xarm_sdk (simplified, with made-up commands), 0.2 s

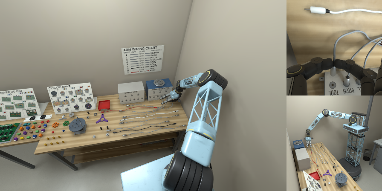R 783 -411 54, 17 12 -98, 15 98 15, 0, tips 0 -14 158, 30 122 159, 0 9 160, -30 126 155. Base. Camera 18 177 1074, 67 -22 -71, -31 -95 0
arm.set_servo_cartesian([783.3, -410.7, 54.2, 171.4, 8.8, 169.9])
arm.set_gripper_position(2)
arm.move_thumb(0.0, -14.4, 158.0)
arm.move_index(30.3, 122.2, 159.2)
arm.move_middle(0.0, 9.3, 160.2)
arm.move_ring(-30.3, 126.4, 155.3)
base.move(0.0, 0.0, 0.0)

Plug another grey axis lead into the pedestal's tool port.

arm.set_servo_cartesian([811.0, -413.7, 48.0, 171.6, 9.1, 169.7])
arm.set_gripper_position(0)
arm.move_thumb(0.0, -11.5, 156.3)
arm.move_index(30.3, 126.2, 155.2)
arm.move_middle(0.0, 5.1, 157.5)
arm.move_ring(-30.3, 126.8, 155.6)
base.move(-0.1, 0.0, 0.0)
